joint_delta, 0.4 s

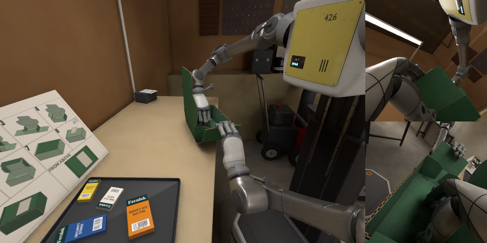R joints 24 71 -50 109 -79 50 113, 409 -248 868, 0 1 -100, 1 100 1, 61, tips 12 12 134, 25 89 135, 6 90 135, -12 90 131. L joints 32 44 -88 100 25 59 12, 401 -9 927, 1 -98 -17, 0 17 -98, 62, tips 13 -15 134, 25 -97 135, 6 -88 135, -11 -88 131. Torso joints 785. Camera 636 527 1263, -14 -89 -43, -98 17 -4

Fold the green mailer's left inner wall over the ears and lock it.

R494494497489502499488497t500502500i500500500m500499500r500500500 L502490503503503482499491t500494500i500509500m500502500r500500500
